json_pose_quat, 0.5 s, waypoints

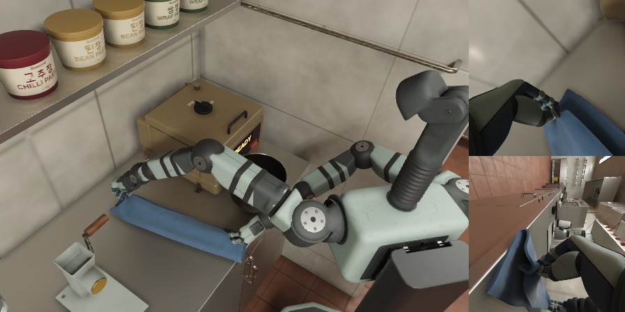R 242 345 52, 35 57 -74, -71 68 19, 0, tips 10 29 106, 18 40 105, 5 42 107, -11 38 102. L 480 691 63, 2 3 -100, -60 -80 -4, 1, tips 14 -29 105, 22 -41 105, 3 -43 106, -11 -38 102. Camera -389 519 1086, 69 -17 -71, -19 -98 5
{"right": {"position": [0.242, 0.345, 0.052], "rotation": [0.285, -0.338, 0.870, 0.219], "gripper": 0.000, "thumb": [0.010, 0.029, 0.106], "index": [0.018, 0.040, 0.105], "middle": [0.005, 0.042, 0.107], "ring": [-0.011, 0.038, 0.102]}, "left": {"position": [0.480, 0.691, 0.063], "rotation": [0.017, -0.949, 0.315, -0.007], "gripper": 0.001, "thumb": [0.014, -0.029, 0.105], "index": [0.022, -0.041, 0.105], "middle": [0.003, -0.043, 0.106], "ring": [-0.011, -0.038, 0.102]}}

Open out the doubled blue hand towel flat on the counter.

{"right": {"position": [0.247, 0.342, 0.046], "rotation": [0.318, -0.343, 0.862, 0.196], "thumb": [0.015, 0.052, 0.097], "index": [0.016, 0.029, 0.100], "middle": [0.004, 0.033, 0.102]}, "left": {"position": [0.489, 0.687, 0.053], "rotation": [0.018, -0.949, 0.316, -0.008], "gripper": 0.000, "thumb": [0.014, -0.050, 0.097], "index": [0.016, -0.032, 0.102], "middle": [0.004, -0.035, 0.102]}}
